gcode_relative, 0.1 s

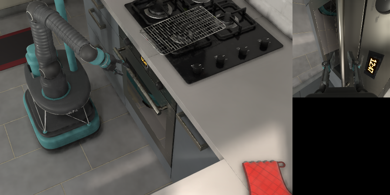R 470 287 756, 0 68 -74, 0 74 68, 37. Camera 1669 -195 2032, -58 29 -76, 46 89 -1

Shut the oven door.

G91 G1 X-0.1 Y-12.0 Z5.4 A0.0 B0.0 C0.0 S54.9
